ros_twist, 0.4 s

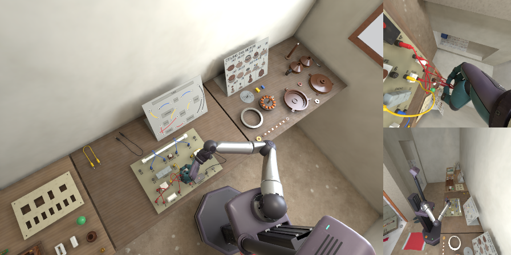R 349 356 173, 16 88 -45, -98 18 0, 0, tips 18 35 106, 19 56 108, 7 45 63, -10 44 56, -22 42 51. Base. Camera 162 458 1323, 35 -21 -91, -32 -94 9

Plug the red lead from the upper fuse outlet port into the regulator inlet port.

twist: {linear: {x: 0.008, y: -0.009, z: -0.081}, angular: {x: 0.00, y: 0.00, z: 0.00}}
gripper: {position: 0.000}
thumb: {thumb_x: 0.000, thumb_y: 0.000, thumb_z: 0.000}
index: {index_x: 0.000, index_y: 0.000, index_z: 0.000}
middle: {middle_x: 0.000, middle_y: 0.000, middle_z: 0.000}
ring: {ring_x: 0.000, ring_y: 0.000, ring_z: 0.000}
little: {little_x: 0.000, little_y: 0.000, little_z: 0.000}
cmd_vel: {linear: {x: 0.000, y: 0.000}, angular: {z: 0.000}}
